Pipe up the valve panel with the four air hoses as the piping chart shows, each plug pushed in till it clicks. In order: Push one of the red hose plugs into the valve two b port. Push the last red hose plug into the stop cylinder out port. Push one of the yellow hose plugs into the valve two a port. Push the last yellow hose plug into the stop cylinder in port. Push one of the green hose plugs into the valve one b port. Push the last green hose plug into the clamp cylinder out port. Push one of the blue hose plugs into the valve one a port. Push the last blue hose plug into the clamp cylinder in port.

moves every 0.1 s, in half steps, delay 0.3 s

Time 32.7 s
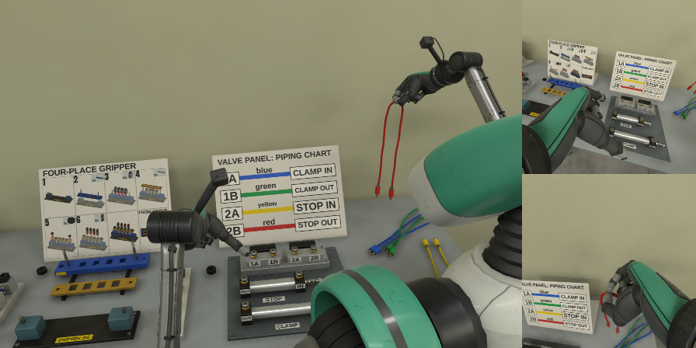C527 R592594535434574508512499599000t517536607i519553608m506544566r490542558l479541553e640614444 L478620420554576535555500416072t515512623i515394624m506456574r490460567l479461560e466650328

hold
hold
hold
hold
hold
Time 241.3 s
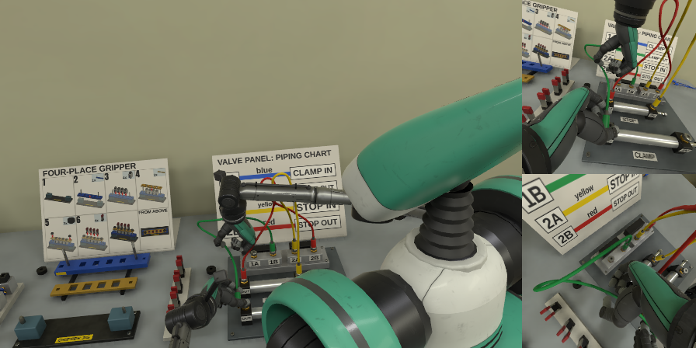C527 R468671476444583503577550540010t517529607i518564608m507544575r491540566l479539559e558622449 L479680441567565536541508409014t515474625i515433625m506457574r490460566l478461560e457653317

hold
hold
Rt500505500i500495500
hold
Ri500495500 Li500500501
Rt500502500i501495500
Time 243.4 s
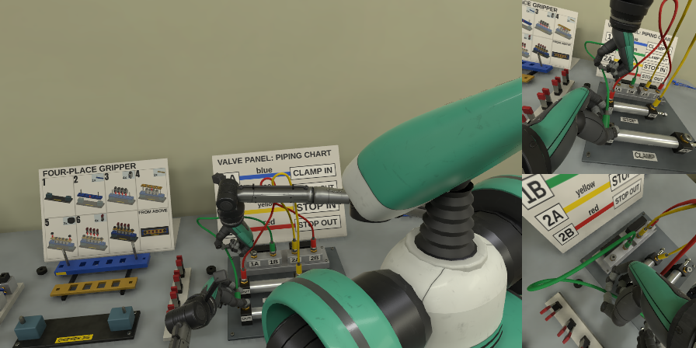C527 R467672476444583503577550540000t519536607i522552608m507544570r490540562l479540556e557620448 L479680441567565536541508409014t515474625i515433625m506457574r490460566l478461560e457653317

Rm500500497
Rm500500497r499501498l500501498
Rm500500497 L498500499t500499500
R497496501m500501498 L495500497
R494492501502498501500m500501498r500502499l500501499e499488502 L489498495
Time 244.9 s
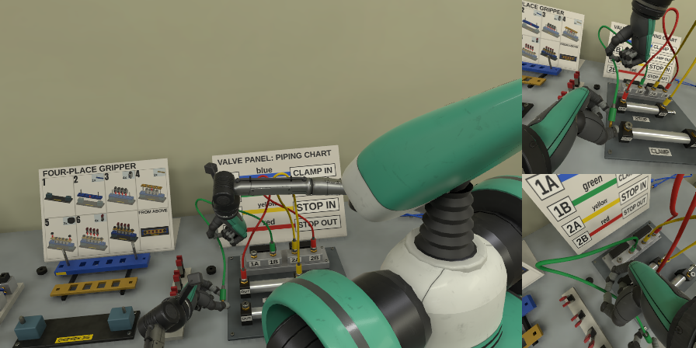C527 R462661475439579510570547553000t519536607i522552608m507545562r490543556l478542551e556614449 L465679438567567532537507407013t515473625i515434625m506457574r490460566l478461560e455649316

R491468463528484509500 L455496507493516507500
R492472461530482510500 L460498510493516507500
R493476460528482511500 L469502515495516508500
R493484460530482510500 L476506518495516508500
R496492459530482510500e503514502 L484506518494514506500
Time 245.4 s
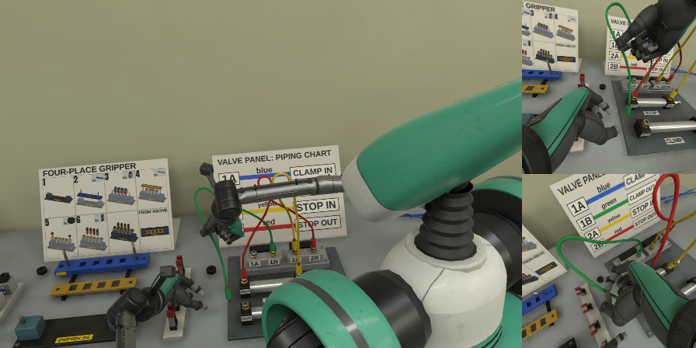C527 R459653468433572518559538571000t519536607i522552608m507545562r490543556l478542551e558612452 L454678438567572519524504403013t515473625i515433626m506457574r490460566l478461560e452649324

R498498458530482510500e508530503 L490506515495512504500
R501502458530482510500e509538501 L495504511497508505500
R501504458530482510500e507536500 L497502505498504503500
R503506459527484510500e508536498
R502510463523486508500e507536497
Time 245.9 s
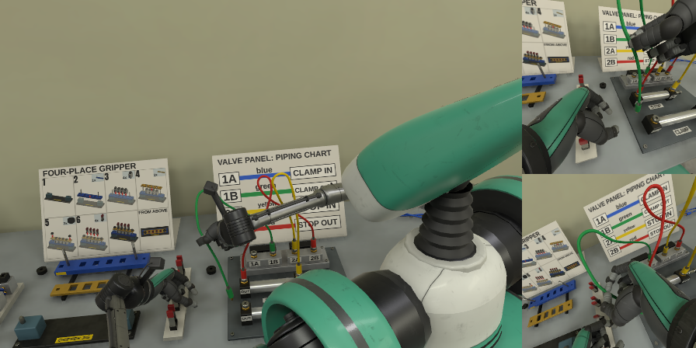C527 R457650457423560524543521588000t519536607i522552608m507545562r490543556l478542551e561614453 L449680442565576507511500401013t515473625i515433626m506457574r490460566l478461560e451649336

R501512469519488508500e506536494
R501518477516490505500e506538494
R501518484509494504500e504532493
R499522490506496502500e504528493
R500522493e504526491
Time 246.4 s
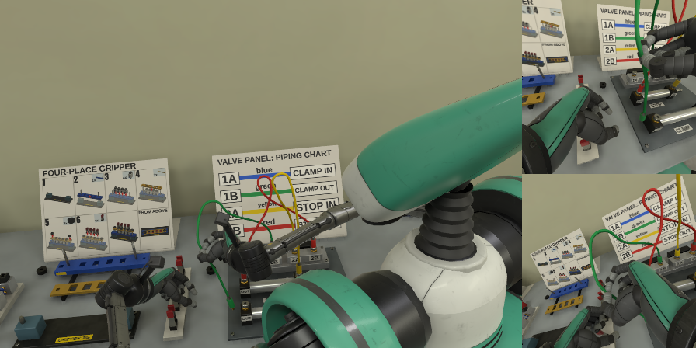C527 R457652447416548525530503596000t519536607i522551608m507545562r490543556l478542551e563626452 L448680442564576506510500400013t515473625i515433626m506457574r490460566l478461560e451648338

R501520496e504526491
R502516497e503524492
R502512497e504522493
R501508498e504518493
Re503514495
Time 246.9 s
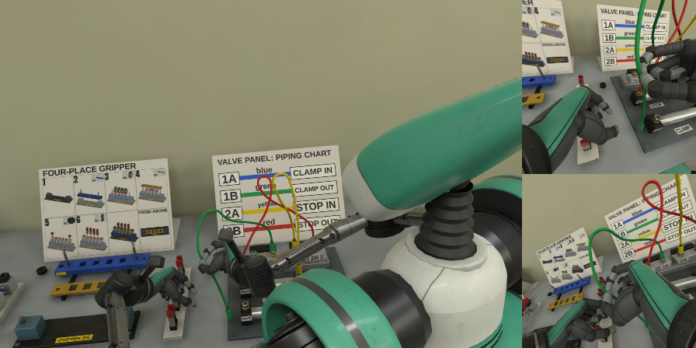C527 R457657446415547525528500596000t519536607i522551608m507545562r490543556l478542551e563631450 L448680442564576506510500400013t515473625i515433626m506457574r490460566l478461560e451648338

R501502498
hold
hold
hold
R500498500
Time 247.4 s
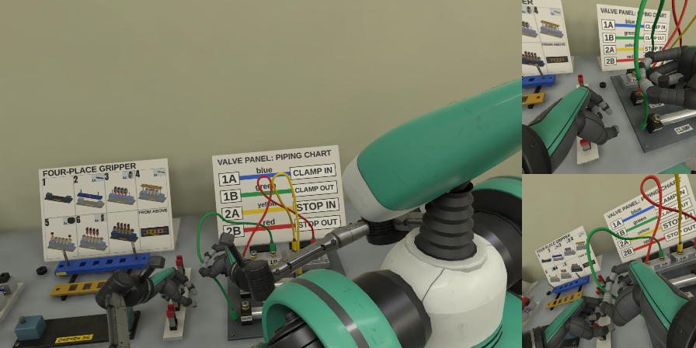C527 R457659445415547524528500596000t519536607i522551608m507545562r490543556l478542551e564636449 L448680442564576506510500400013t515473625i515433626m506457574r490460566l478461560e451648338

R500494500499498502500 L503498499
R503490499501496503500e512510503 L507496500
R504484501499490504500e523520505 L513492499
R505476503500486507500e532522509 L517490496501498498500
R508464503501480510500e541518517 L522486495
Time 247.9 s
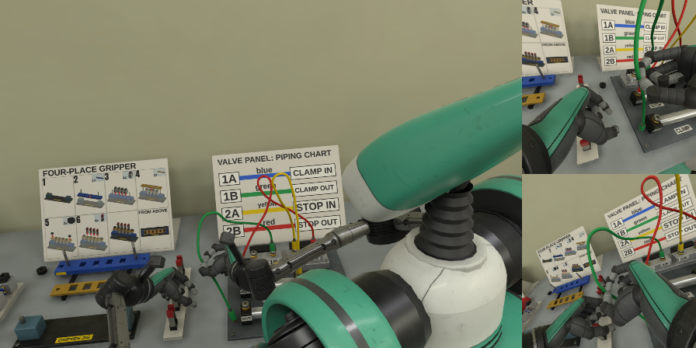C527 R457658445415546524527501596000t519536607i522551608m507545562r490543556l478542551e564636449 L449680442564576506510500400013t515473625i515433626m506457574r490460566l478461560e451648338

R513458502500474512500e549508524 L527482496501498496500
R519458500500472514500e561510528 L531480496
R525460497500470514500e567516522 L534478499501498496500
R532468492500468514500e574524515 L534480499501498496500
R534470489500468514500e574522510 L534480496501498496500
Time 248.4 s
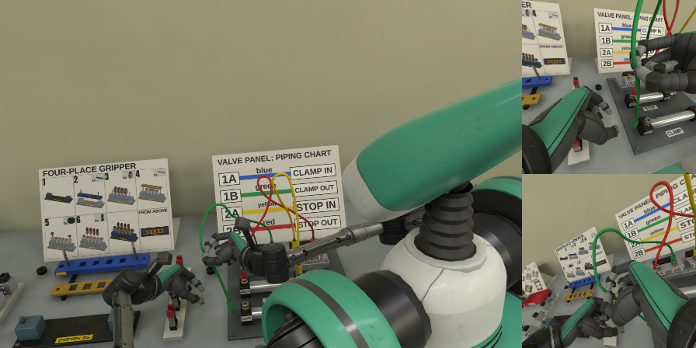C527 R459650445409539509510502599000t519536607i522551608m507545562r490543556l478542551e573640453 L454677441566575507511500401013t515473625i515433626m506457574r490460566l478461560e451648335

R535478487500470514500 L532478495501498496500
R535484487501474513500 L534478496501498496500
R528490490500478512500 L533480497501498496500
R523490491499482509500 L530482498501498496500
R516494494501488506500 L524486499
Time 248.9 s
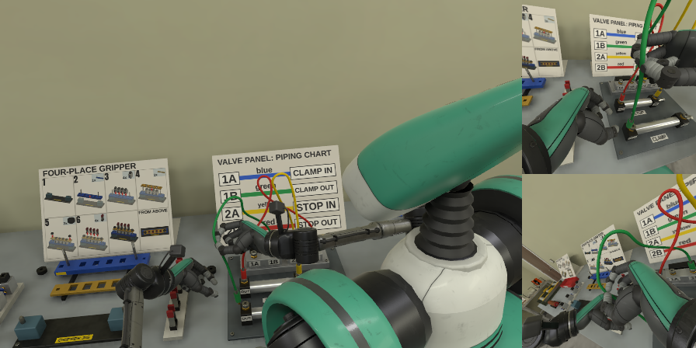C527 R468641441405527481481501598000t519536607i522551608m507545562r490543556l478542551e595644457 L464670441568573509513500401013t515473625i515433626m506457574r490460566l478461560e451648330

R509496497501492503500 L520490499499498497500
R504498498 L513492499
L508494498
hold
hold
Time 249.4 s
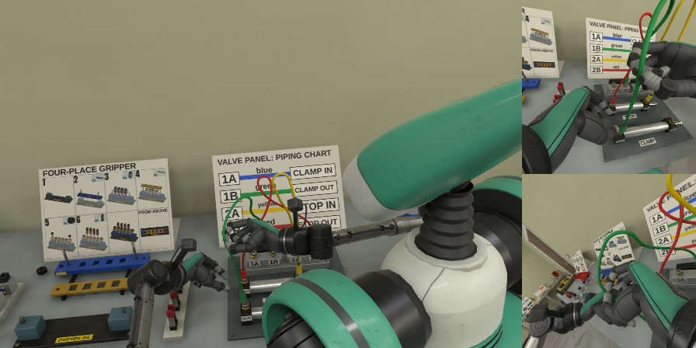C527 R472640440407522472471500596000t519536607i522551608m507545562r490543556l478542551e602643458 L470667440570571510515499401013t515473625i515433626m506457574r490460566l478461560e451648329

hold
hold
L500500500
R501500498 L500502500
L504506498
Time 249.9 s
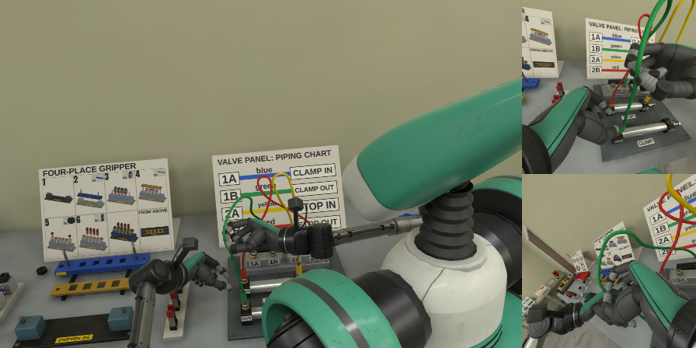C527 R472640440407522472471500596000t519536607i522551608m507545562r490543556l478542551e602643458 L470667440570571510515499401013t515473625i515433626m506457574r490460566l478461560e451648329

L508512498
L514522497
L518528498
L523532498499500502500
L524532499
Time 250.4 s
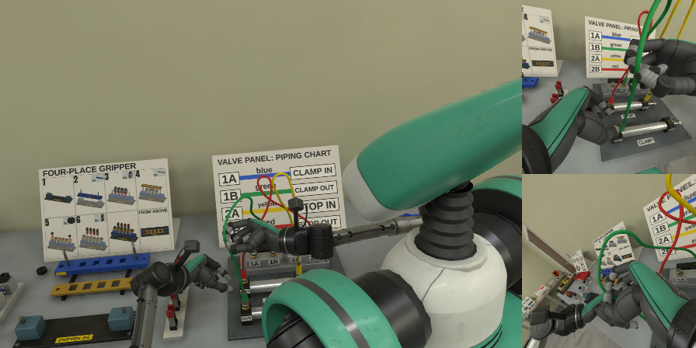C527 R472640439407522472471500596000t519536607i522551608m507545562r490543556l478542551e602643458 L472669440570571510515499401013t515473625i515433626m506457574r490460566l478461560e451648328

L523528501
L521522501
L516514501
L509508501
hold
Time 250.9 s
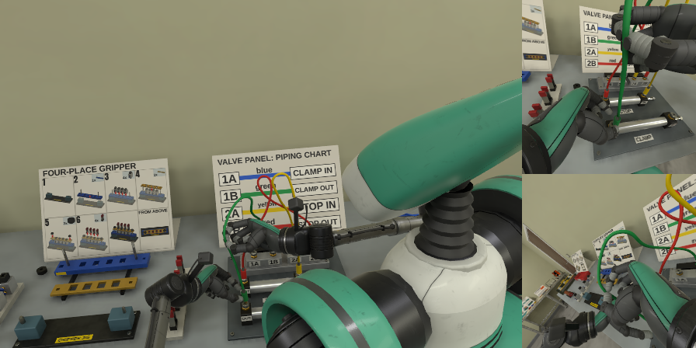C527 R472640440407522472471500596000t519536607i522551608m507545562r490543556l478542551e602643458 L478677440570571510515499401013t515473625i515433626m506457574r490460566l478461560e453651327

hold
hold
L504498498
L506498499t500496500i500504500
Lt500494500i500506500
L503500499i500506500
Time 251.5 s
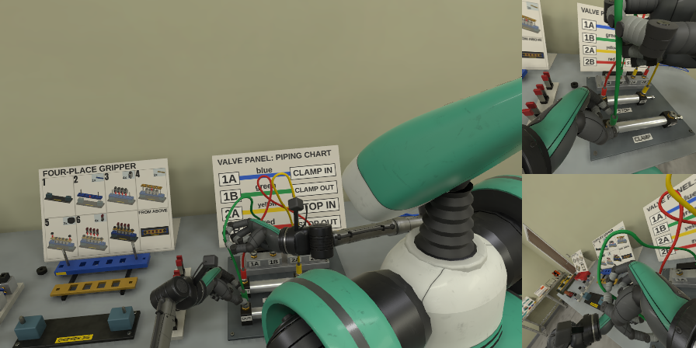C527 R472640440407522472471500596000t519536607i522551608m507545562r490543556l478542551e602643458 L479678440569571510515499401013t515473625i515433626m506457574r490460566l478461560e454652327

Lt500495500i501507500
Lt500495500i501506500
Lt500498499i501503499
Lt500492497i501508497m500500499r500500499l501500499
Lt501486495i502514495m500500497r500500497l501500497
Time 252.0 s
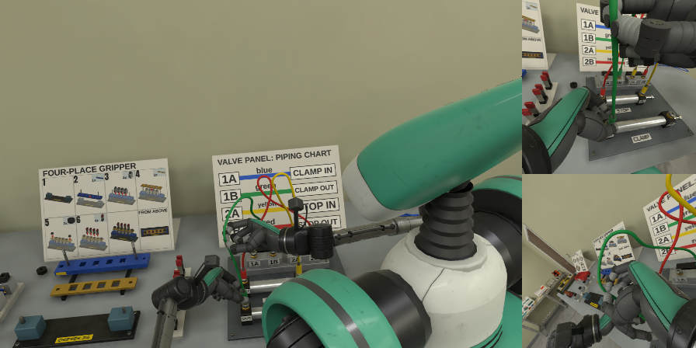C527 R472640440407522472471500596000t519536607i522551608m507545562r490543556l478542551e602643458 L480678440569571510515499401004t515468625i516439626m506457574r490460566l478461560e454652327

Lt502482493i503517493
Lt502483494m500500497r500500497l501500497
Lt502483494i503517493m500500497r500500497l501499497
Lm500500497
Li501517493m500500497r500500497l500500498
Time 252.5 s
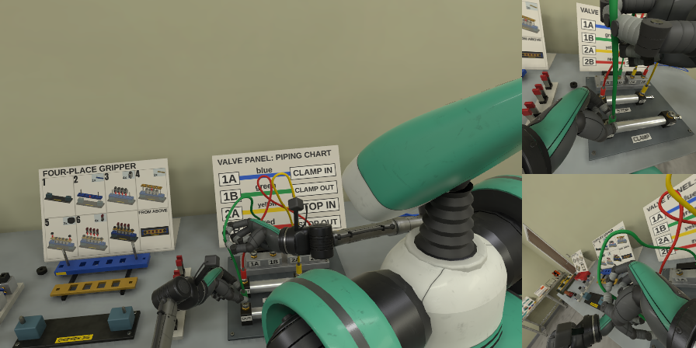C527 R472640439407522472471500596000t519536607i522551608m507545562r490543556l478542551e602643458 L480678440569571510515499401002t515466624i517442626m506456571r490460563l479461557e454652327

R499500502t499510495i498492495 L499498502501500503500m500500497l500500498
R499500509t500511494 L499498509498500511500m500500497r500499497l500500498
R497500515i498491494 L502498516495500516500
R500502512 L503500514495500511500i503517494m500500497l500499499
L501502506m500499498r499499499l500499499
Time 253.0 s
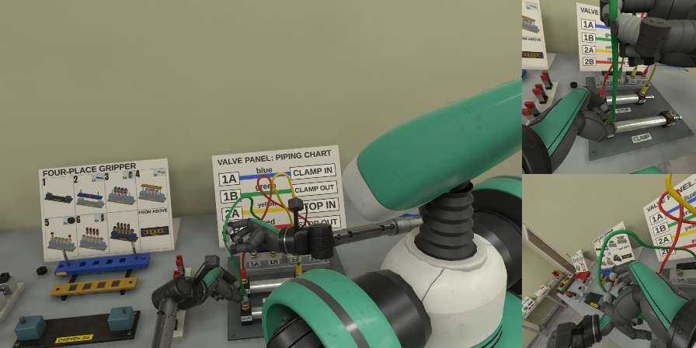C527 R472640440407522472471500596000t519536607i523551608m507545562r490543556l478542551e602643458 L480678440568572510515499401002t515466624i516442625m506456567r491460559l479460553e454651328

R500502500 L500502500499500502500
hold
Lt503483494m500499499r500499499l500499499
hold
L500500500
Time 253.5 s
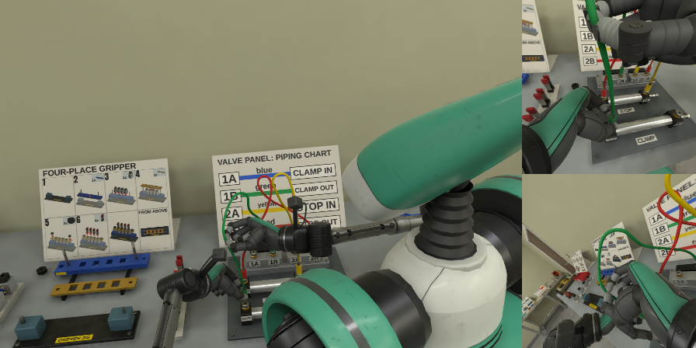C527 R472640442407522472471500596000t518537607i521551608m507545562r490543556l478542551e603643458 L480679442563577508515497401002t515466624i516442626m506455564r490459557l479459552e453651330

L498500499503500499500
R501500498 L499498497507500500500
L501498496507500500500
L501498496504500501500
L500500500
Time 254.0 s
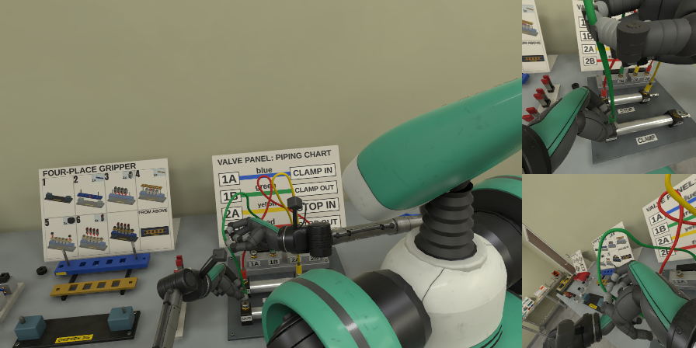C527 R472640442407522472471500596000t518537607i521551608m507545562r490543556l478542551e602643458 L480679442563577508515498401003t516466624i516442626m507454563r490458556l478458551e453651330

R502506501 L500506500
R502510501 L500510500
R501512498 L501510498
R501508498 L501506498
L501504498
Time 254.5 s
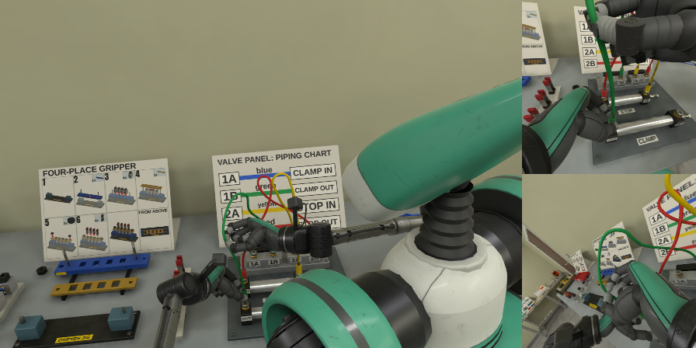C527 R472641442407522472471500596000t518537607i521551608m507545562r490543556l478542551e603644458 L479679442563577511515502401003t516466624i516442626m507454563r490458556l478458551e454652328

hold
hold
Rt501512493i501490493 Lt502482494i503519493r500499500
Ri501489493 L498502499t502481494i503520492
R498502499 Lt502481493
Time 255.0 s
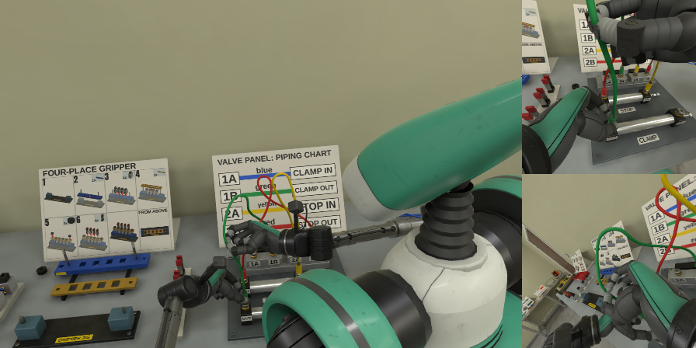C527 R472643442407522472471500596000t518537607i521551608m507545562r490543556l478542551e603645458 L480681442563577511515502401002t516466624i516442626m507454563r490458556l478458551e454652328

R498504499 L498504499
R498504499 L498506499
R498504499 L499510497
R498504499 L499510497
R500506500 L498514496
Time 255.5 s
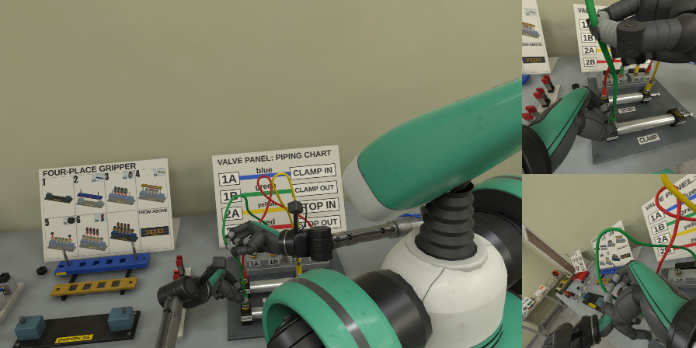C527 R472643442407522472471500596000t518537607i519551608m507545562r490543556l478542551e603645457 L479681442563577511515502401002t516465624i516441626m507454563r490457556l478458551e454652328

R500506500 L498516496
R498506499 L499518497
R497506501 L499520497t499482493i504521491
R497506501 L499520497
hold
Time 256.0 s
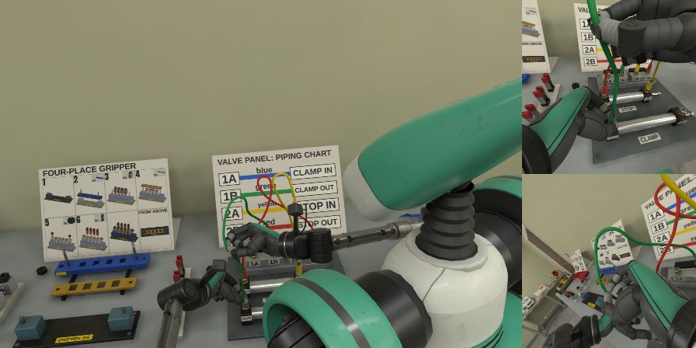C527 R472644442407522472471500596000t518537607i519551608m507545562r490543556l478542551e603646457 L479682442563577512515502401002t518465624i516441626m507454563r490457556l478458551e454653328

L501512496
hold
L499500502500500500500
hold
hold
hold
